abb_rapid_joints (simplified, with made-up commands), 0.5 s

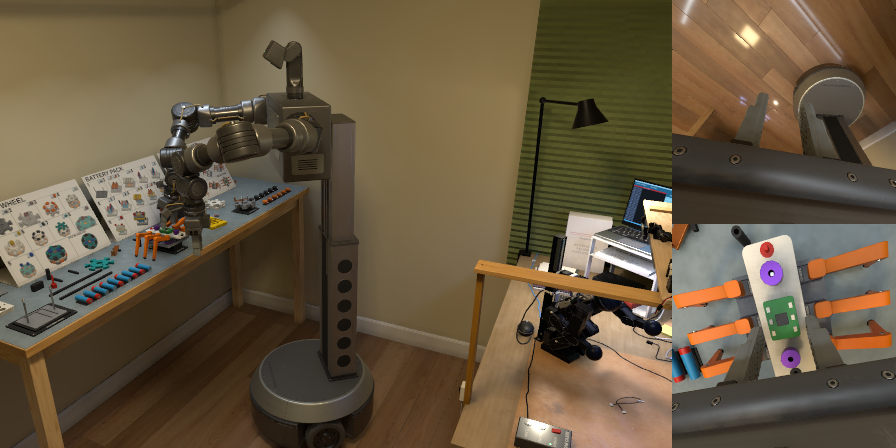R joints 89 7 -119 89 -70 -14 34, 553 -131 114, 22 -19 -96, -65 -76 0, 45. L joints 106 52 -123 116 -68 0 -39, 447 372 200, 0 0 -100, -17 -99 0, 34. Torso joints 885. Base. Camera 444 2007 900, -25 -90 -36, -96 26 0
T_ROB_R: MoveAbsJ [89.5,6.8,-118.7,88.8,-70.4,-14.3,33.6], v10, fine, tool0;
T_ROB_R: g_MoveTo 45.1;
T_ROB_L: MoveAbsJ [106.2,52.4,-123.3,116.4,-67.5,0.1,-38.8], v10, fine, tool0;
T_ROB_L: g_MoveTo 34.2;
Set_torso [885.4];
Set_base [0.0,0.0,0.0];

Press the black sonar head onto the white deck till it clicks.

T_ROB_R: MoveAbsJ [97.7,25.1,-116.3,107.5,-71.4,-8.7,31.4], v300, fine, tool0;
T_ROB_L: MoveAbsJ [106.4,52.4,-123.7,116.3,-67.2,0.1,-38.9], v10, fine, tool0;
Set_base [-0.1,0.0,0.0];
